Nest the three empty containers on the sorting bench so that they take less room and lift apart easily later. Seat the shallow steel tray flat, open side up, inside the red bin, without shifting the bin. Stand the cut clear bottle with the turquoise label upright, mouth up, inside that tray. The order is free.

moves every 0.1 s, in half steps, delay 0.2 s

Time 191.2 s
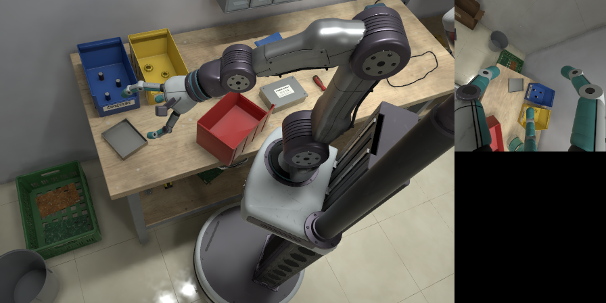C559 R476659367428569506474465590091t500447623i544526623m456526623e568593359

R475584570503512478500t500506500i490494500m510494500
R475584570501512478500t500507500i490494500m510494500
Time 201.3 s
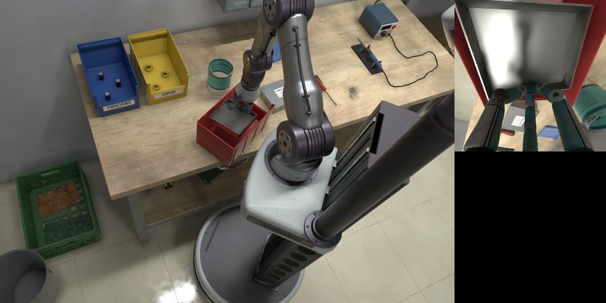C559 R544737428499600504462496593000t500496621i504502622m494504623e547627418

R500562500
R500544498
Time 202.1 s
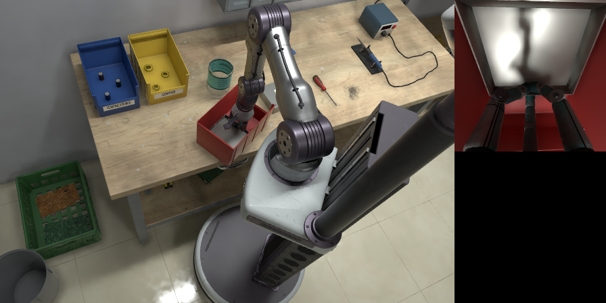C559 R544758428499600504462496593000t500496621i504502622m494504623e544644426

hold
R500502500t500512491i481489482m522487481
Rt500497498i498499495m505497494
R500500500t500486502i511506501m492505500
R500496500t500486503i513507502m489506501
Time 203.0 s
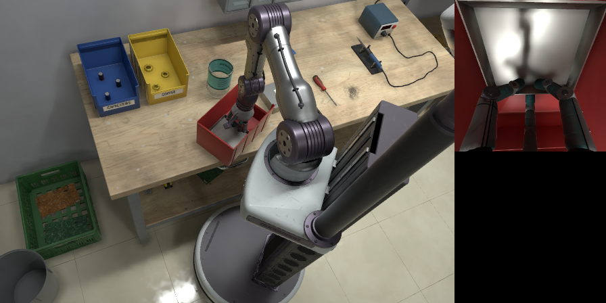C559 R544755428499600504462496593024t500482623i516509623m484509623e545640424

R500408498i499500500
R500402500
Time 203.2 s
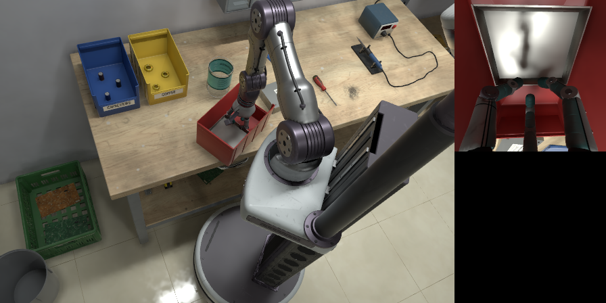C559 R544748428499600504462496593026t500481623i517510623m483510623e546632421

R500404500
R500414500
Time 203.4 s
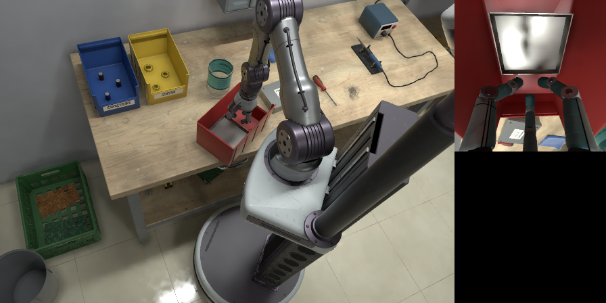C559 R544738428499600504462495593026t500481623i517510623m483510623e548622415

R500432500
R500452500
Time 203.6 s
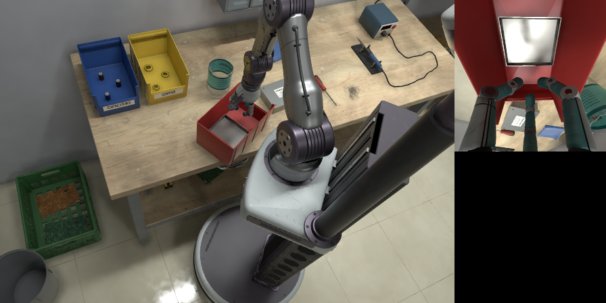C559 R544728428499600504462495593026t500481623i517510623m483510623e550614409

R500474500
hold
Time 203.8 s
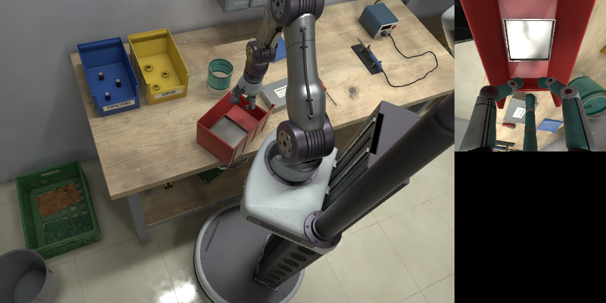C559 R544721428499600504462495593026t500481623i517510623m483510623e551610405

hold
R500502502500500500500
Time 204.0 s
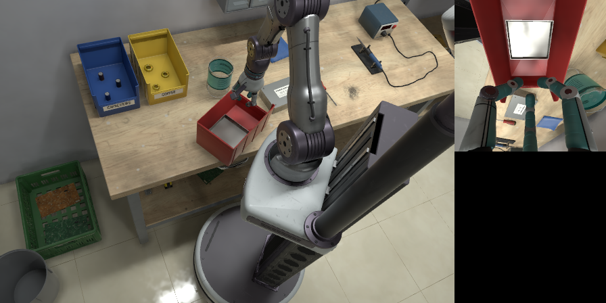C559 R544719428499600504462496593026t500481623i517510623m483510623e551610404

R500500502500502500500t500494500i505503500m495503500
R496500507502510500500t500482500i516509500m485509500
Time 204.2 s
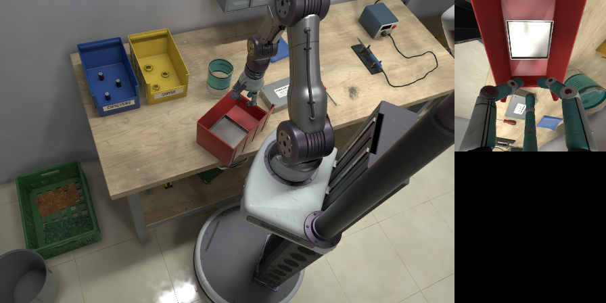C559 R544719428499600504462496593026t500481623i517510623m483510623e551610404

R495500513502520502500t500471500i526515500m475514500
R492500519502528502500t500464500i532519500m468518500
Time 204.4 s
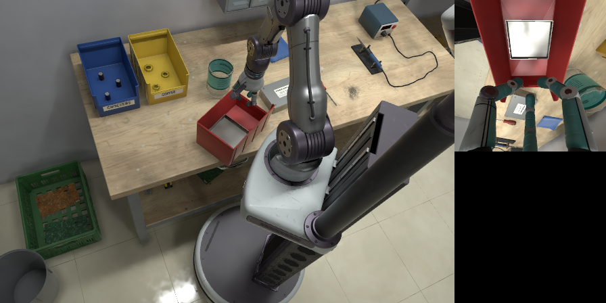C559 R544719428499600504464496593030t500478623i518511623m481511623e551610404

R491500521502534502500t500468500i531518499m469518499
R491502523503538503500
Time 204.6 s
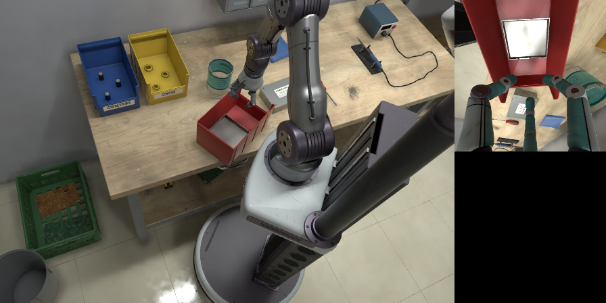C559 R543719430498600505472495596064t500460624i533519624m467519624e551610405

R491502523503538505500
R489500524503538505500t500495499
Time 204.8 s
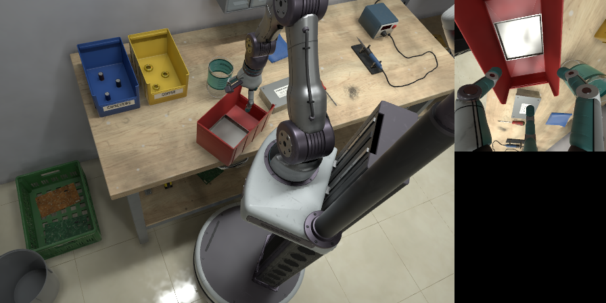C559 R542719432498600506485494599109t500439624i553530624m448530624e551611406

R489500524503538505500
R489500524503538505500
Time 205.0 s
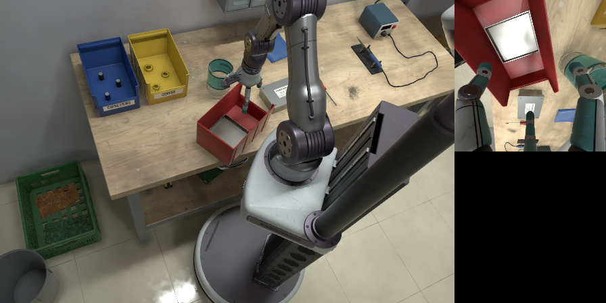C559 R541720435498600507499493600120t500433624i559534623m442534623e550612406

R491500525503538505500
R491500523503536505500
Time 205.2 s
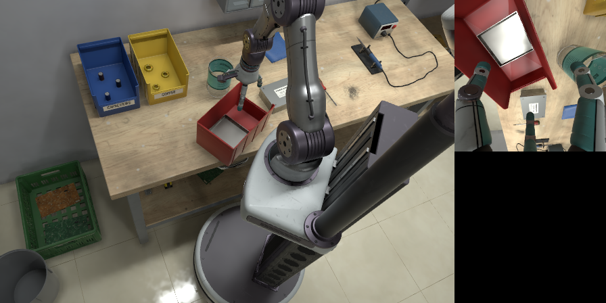C559 R540720438497600509514492599120t500431623i559534623m441534623e550613407

R491500523503536505500
R489500522503538507500
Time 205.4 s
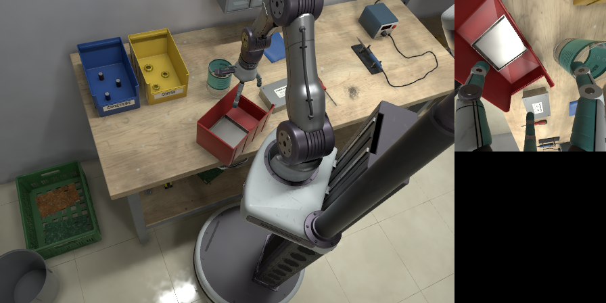C559 R539720440497599510528491596120t500431623i559534623m441534623e550613408

R489502522503538507500
R489502524503538507500
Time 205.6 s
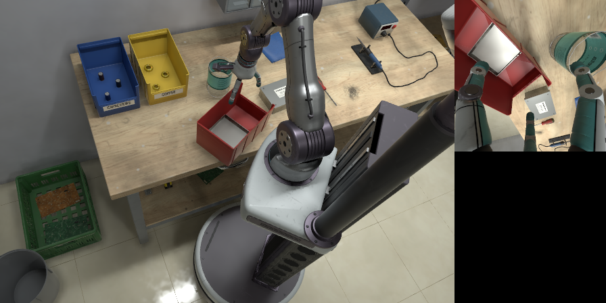C559 R538720443496599511541491591120t500431623i559534623m441534623e549614409

R491500525503538507500
R491500525503536507500
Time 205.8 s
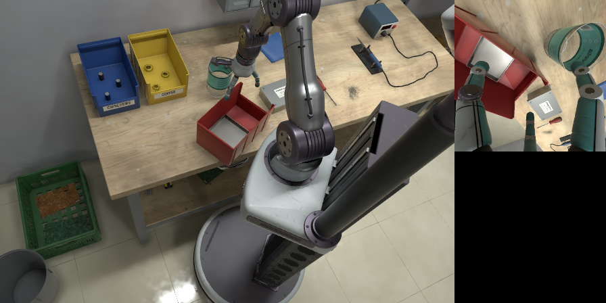C559 R537720445496599513554492584120t500431623i559534623m441534623e549615409

R491500523503536507500
R491500523501538506500
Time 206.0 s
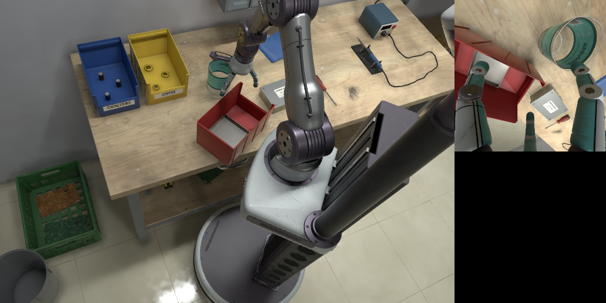C559 R536720448495599514565492575120t500431623i559534623m441534623e548616410

R491500523500538508500
R489500522502536509500
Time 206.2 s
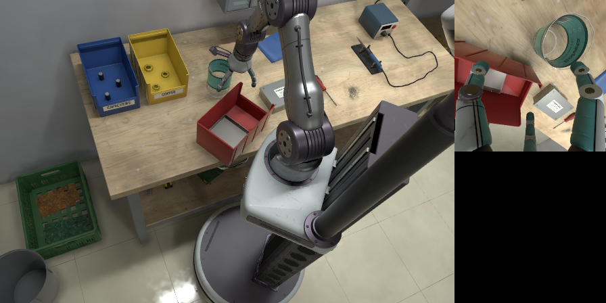C559 R535720451495599515575494566120t500431623i559534623m441534623e548617411

R489502522502536509500
R491502525502538509500
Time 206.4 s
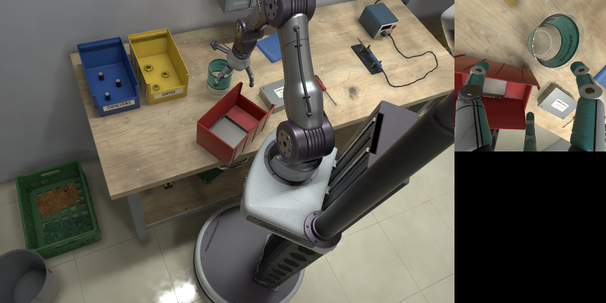C559 R534720453494599516584496554120t500431623i559534623m441534623e548618412

R491500525502538509500
R491500523502536509500
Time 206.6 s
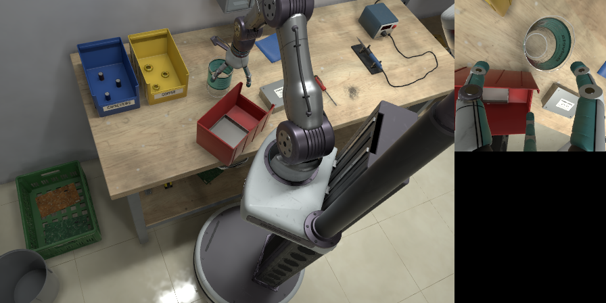C559 R532720456494598518591498542120t500431623i559534623m441534623e547619413

R491500523500536508500
R491500523500536508500
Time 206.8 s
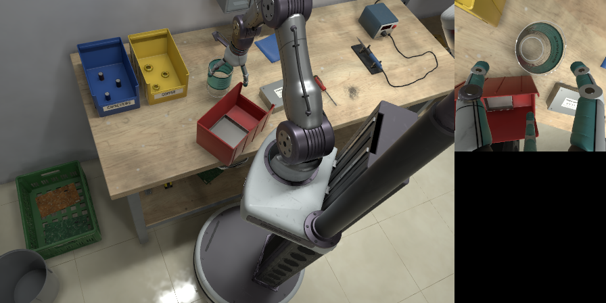C559 R531720458493598519596501529120t500431623i559534623m441534623e547620414

R489500522502536511500
R489500522502536511500
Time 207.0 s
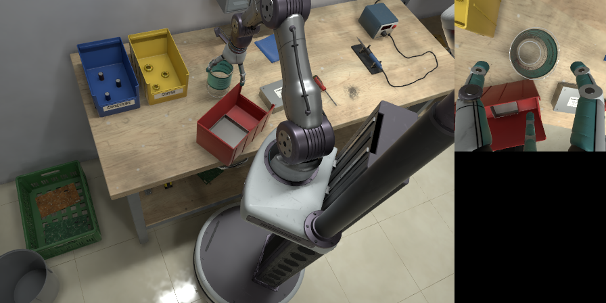C559 R530720461493598520599504516120t500431623i559534623m441534623e546622415

R491500521500532508500
R494500517501526506500
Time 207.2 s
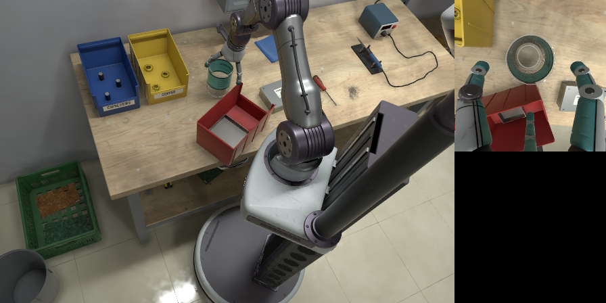C559 R529721463492597522600507502120t500431623i559534623m441534623e546623415

R496500511501520506500
R499500506501512504500
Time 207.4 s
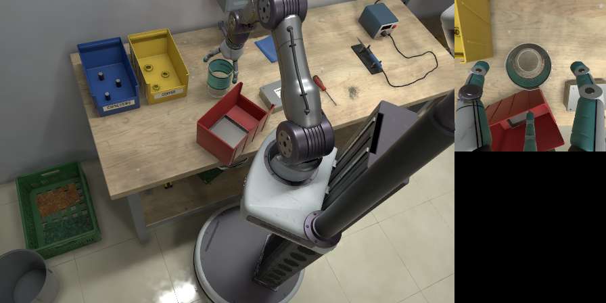C559 R528721466492597522599510491120t500431623i559534623m441534623e546624416

hold
hold
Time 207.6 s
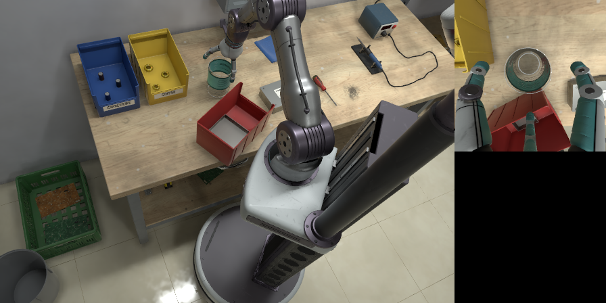C559 R528721467492597523598512484120t500431623i559534623m441534623e546624416

hold
R500498500
